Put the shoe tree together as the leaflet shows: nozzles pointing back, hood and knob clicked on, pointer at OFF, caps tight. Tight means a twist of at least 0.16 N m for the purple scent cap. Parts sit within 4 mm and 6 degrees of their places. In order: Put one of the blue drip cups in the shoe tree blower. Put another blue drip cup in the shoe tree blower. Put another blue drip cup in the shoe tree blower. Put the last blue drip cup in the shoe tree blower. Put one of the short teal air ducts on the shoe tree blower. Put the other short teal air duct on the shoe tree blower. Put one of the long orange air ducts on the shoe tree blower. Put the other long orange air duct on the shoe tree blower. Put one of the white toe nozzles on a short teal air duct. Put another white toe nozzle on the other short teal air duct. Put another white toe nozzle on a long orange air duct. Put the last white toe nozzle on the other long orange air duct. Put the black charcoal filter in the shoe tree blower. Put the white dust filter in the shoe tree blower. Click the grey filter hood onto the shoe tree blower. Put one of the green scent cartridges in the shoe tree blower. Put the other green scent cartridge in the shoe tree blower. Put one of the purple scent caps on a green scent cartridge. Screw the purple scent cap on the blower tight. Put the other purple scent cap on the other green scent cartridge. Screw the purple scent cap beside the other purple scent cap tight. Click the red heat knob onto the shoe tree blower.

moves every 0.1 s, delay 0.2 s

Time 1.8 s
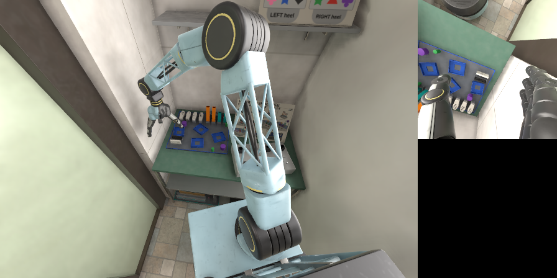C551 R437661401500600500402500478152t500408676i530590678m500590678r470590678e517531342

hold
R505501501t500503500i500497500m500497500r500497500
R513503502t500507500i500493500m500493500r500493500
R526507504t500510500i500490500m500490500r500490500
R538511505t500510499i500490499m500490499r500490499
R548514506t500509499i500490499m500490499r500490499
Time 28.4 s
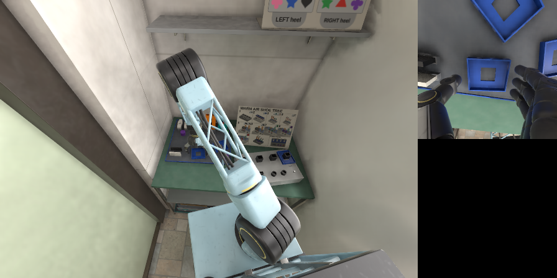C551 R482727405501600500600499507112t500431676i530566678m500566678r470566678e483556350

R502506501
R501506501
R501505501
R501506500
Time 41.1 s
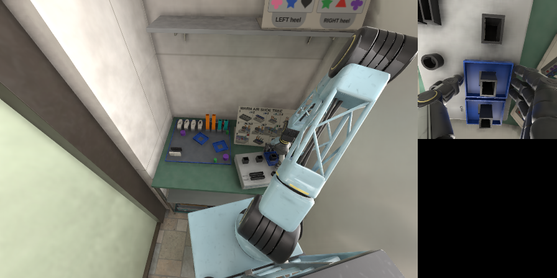C551 R611716384497600500487499599110t500432676i530566678m500566678r470567678e597541341

R500496500r500498500
R500486500r500496500
R498473500
R493460501500498500500
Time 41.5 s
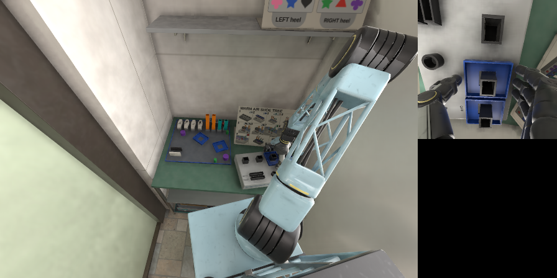C551 R611714384497600500487499599111t500432676i530567678m500567678r470569678e596539340

R482455505500494500500
R466461513500485500500
R451476519500476500500
R445496523500469499500
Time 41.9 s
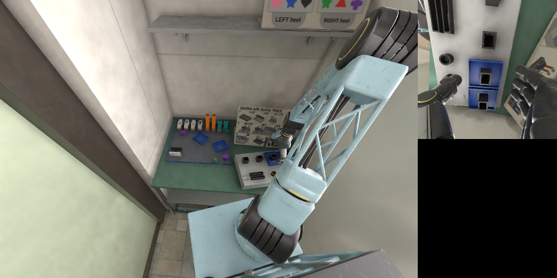C551 R606700386497600501482499598112t500432676i530567678m500567678r470567678e591531333

R445509523500467499500
R447516524500466500500
R449516525500466500500
R448517525500466500500
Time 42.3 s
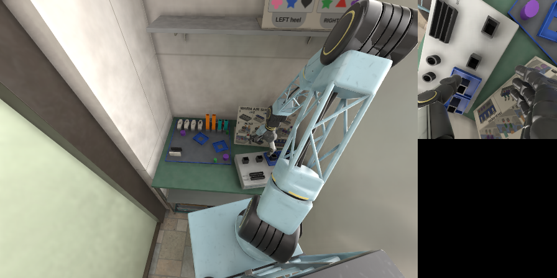C551 R582699396499600500437499578112t500432676i530567678m500567678r470567678e581530337

R446517524501467500500
R445516523501467501500
R446515522501466501500
R448516523501466500500
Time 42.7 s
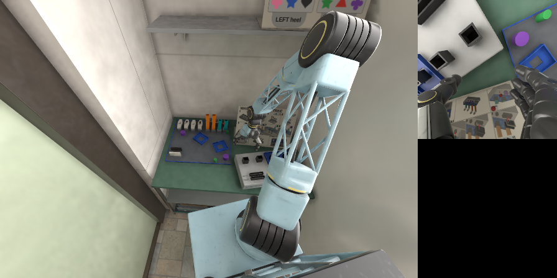C551 R561706406499600499409499541112t500432676i530567678m500567678r470567678e575537349

R449518522501467500500
R448518523501467500500
R449518523501469501500
R453522520501475501500
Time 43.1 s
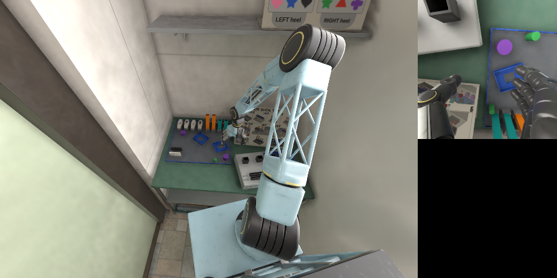C551 R540713415499600499400499494112t500432676i530567678m500567678r470567678e569547360

R463526515501483501500
R479526507501492500500
R493520502
R500510500501500500500
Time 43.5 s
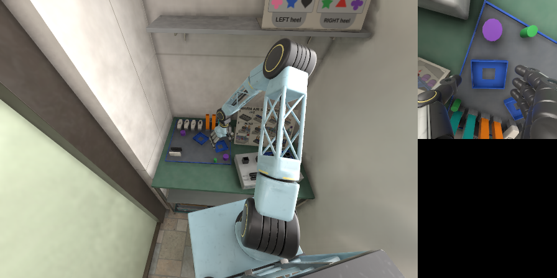C551 R525723421499600499405499468112t500432676i530567678m500567678r470567678e563557370

hold
hold
hold
R500501500
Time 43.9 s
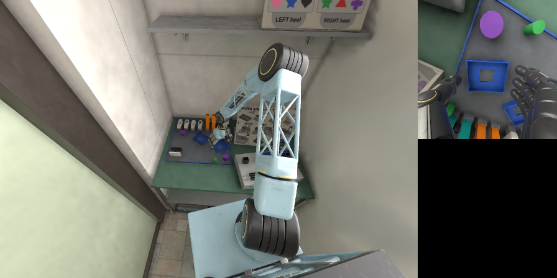C551 R524726421499600499405499468112t500432676i530567678m500567678r470567678e562559371

R500503501
R500505502
R500505503500500501500
R500505502
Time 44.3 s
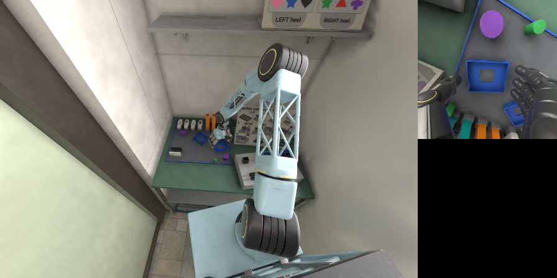C551 R525727422499600500405499468112t500432676i530567678m500567678r470567678e561560372

R501506502
R500506501
R500506501
R500505500
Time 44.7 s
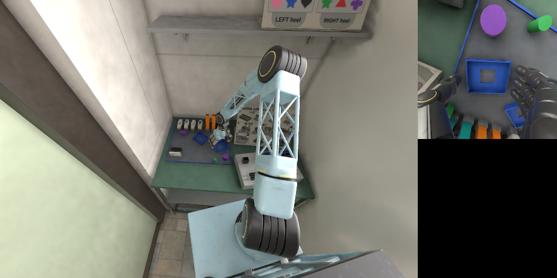C551 R525729423498600499405498468112t500432676i530567678m500567678r470567678e562562373

R500505500
R500505500
R500505500
hold
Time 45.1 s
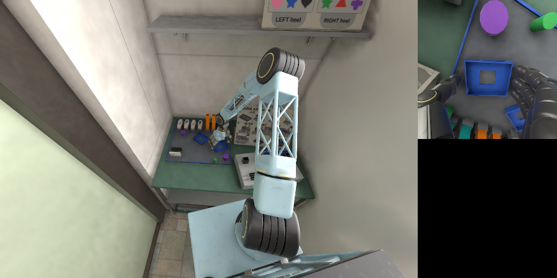C551 R525731423498600499405498468112t500432676i530567678m500567678r470567678e562563374

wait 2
Rt500502500i500498500m500497500r500497500
Rt500506500i500494500m500494500r500494500
Rt500509500i500491500m500491500r500491500
Rt500501500i500500499m500499500r500499500
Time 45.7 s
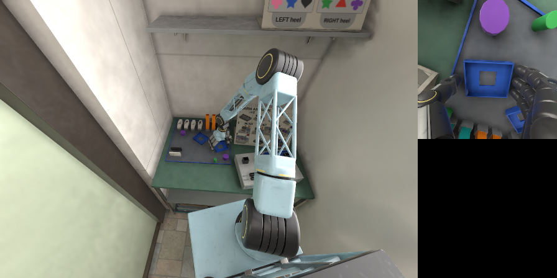C551 R525732423498600500405498468110t500432676i530566678m500565678r470566678e561564374

Rt500507500i500498500m500497500r500497500
Rt500516500i500493500m500492500r500492500
Rt500525499i500487500m500487500r500487500
Rm500487500r500488500
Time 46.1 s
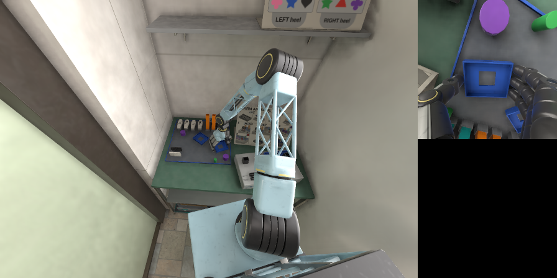C551 R525732423498600500405498468098t500439676i530561678m500560678r470560678e561564374

Rt500524498i500487500m500485500r500486500
Rt500523498
Rt500521498i500488500m500487500r500487500
Rt500520499i500489500m500488500r500489500
Rt500518499i500490500m500489500r500490500
R500499500t500516499i500491500m500490500r500491500
R500492500t500515499i500492500m500491500
R500482500t500514499r500492500
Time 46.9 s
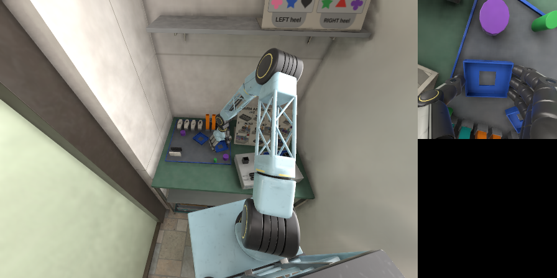C551 R525732423498600500405498468095t500440676i530559678m500558678r470558678e561564374

R503467498500502500500i500493500
R508456495500505500500m500492500
R517453489500514500500t500514500e514464470
R525458483499525500500t500513500
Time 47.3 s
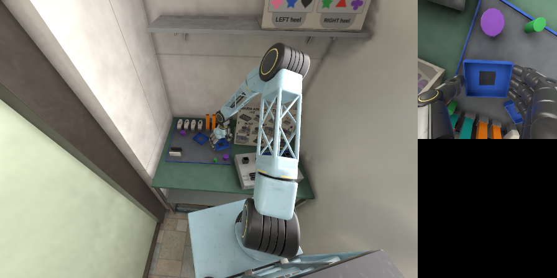C551 R526720422499600500404499471095t500440676i530559678m500558678r470558678e563555368

R533469479499531500500r500493500
R537478477499533500500
R539486475499533500500
R541489474499534500500
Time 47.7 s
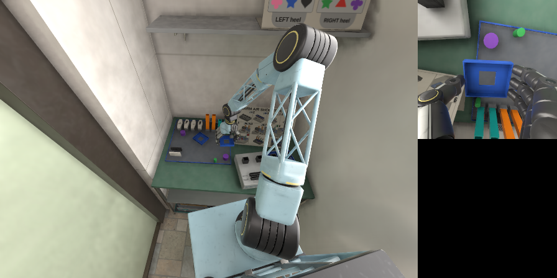C551 R538706414499600501400498509095t500440676i530558678m500558678r470558678e567541356

R542491473500533500500
R541493474500533500500
R540493475499533500500
R539493476499533500500
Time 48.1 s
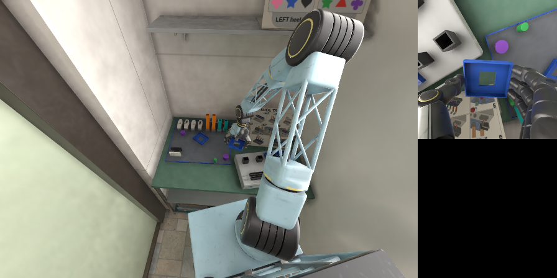C551 R554703404498600502415498553095t500440676i530558678m500558678r470558678e569533346

R539494475499532500500
R540495473499532499500
R540494473499533499500
R539494474499532499500
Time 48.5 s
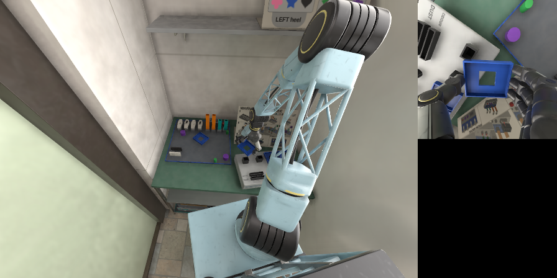C551 R570700393499600501448498586095t500440676i530558678m500558678r470558678e571528339

R536501476500526500500
R531512479500519500500
R520519487500511500500
R507519496
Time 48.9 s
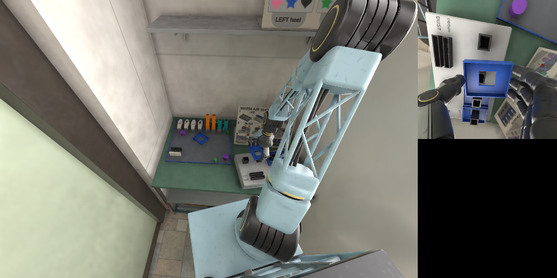C551 R585701384499600502484498599095t500440676i530558678m500558678r470558678e575527335

R500512500
R499505501
hold
hold
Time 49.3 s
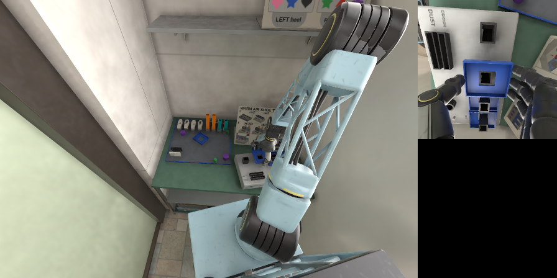C551 R587706382499600501488498599095t500440676i530558678m500558678r470558678e577530338

hold
R500499500
R500498500
R500497500
R500498499
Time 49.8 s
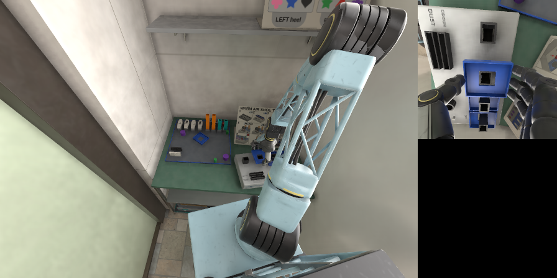C551 R587706382500600501487498599095t500440676i530558678m500558678r470558678e577530338

R500500497
R500503498
R500505499
R500506500
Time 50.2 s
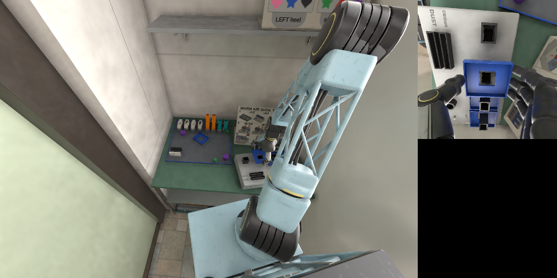C551 R587706382500600501487498599095t500440676i530558678m500558678r470558678e577530338

R500506500
R500506500
R500506500
R500506500
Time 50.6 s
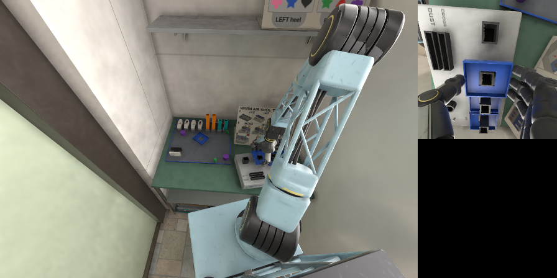C551 R587708382499600501487499599095t500440676i530558678m500558678r470558678e578531340

R500505500
R500506500
R500506499
R500506499
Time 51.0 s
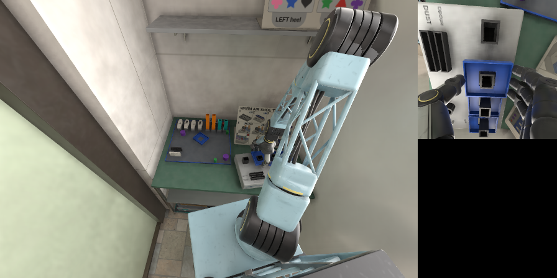C551 R587711382500600501487498599095t500440676i530558678m500558678r470558678e578533342

R500505500
R500506500
R500506500
R500506500
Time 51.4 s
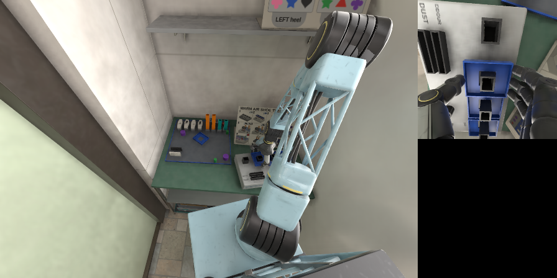C551 R587713382500600501487498599095t500440676i530558678m500558678r470558678e578535344

R500506500
R500506500
R500505500
hold
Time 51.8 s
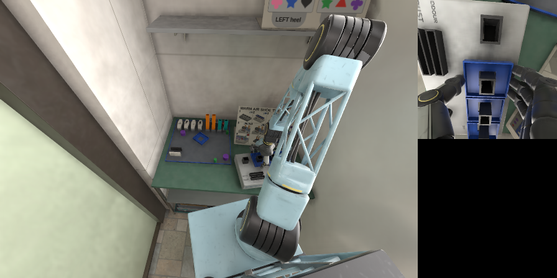C551 R587715382500600501487499599095t500440676i530558678m500558678r470558678e579536346

R500500500
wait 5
Rt500509500i500496500m500495500r500495500
R499500500t500502500i500499500m500499500r500499500
Rt500499500i500501500m500501500r500501500
hold
Rt500499500i500501500m500501500r500501500
Ri500501500m500501500r500501500
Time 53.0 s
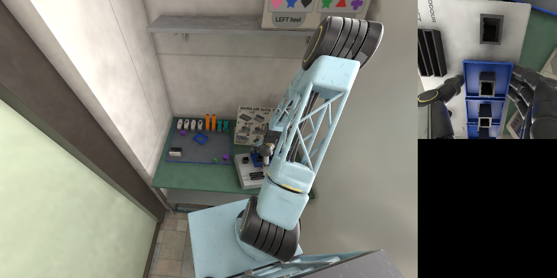C551 R587716382500600501487499599099t500438676i530560678m500560678r470560678e579537347

Rt500496500i500504500m500504500r500504500
Rt500492500i500507500m500507500r500507500
Rt500493500i500506500r500506500
Rt500496500
Rt500499500
R500498499
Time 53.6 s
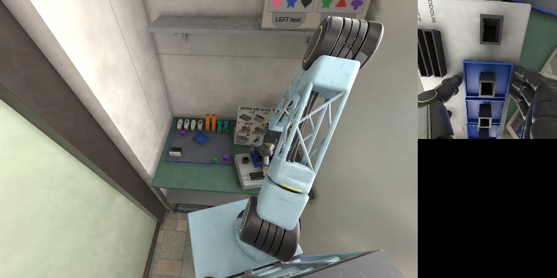C551 R587716382500600501487498599111t500431676i530566678m500566678r470566678e579537347

R500491499
R499480500
R493467504
R484459509500498500500
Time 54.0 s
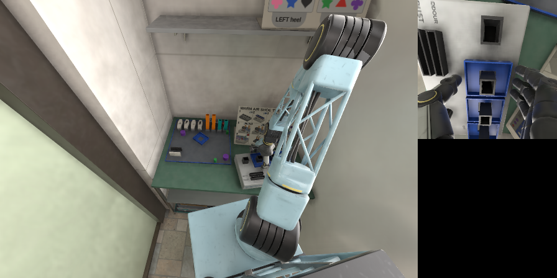C551 R586713382500600502487498599112t500431676i530566678m500566678r470566678e578534343

R468467518499495500500
R455482526499492500500
R445497532499489500500
R442503533500488500500
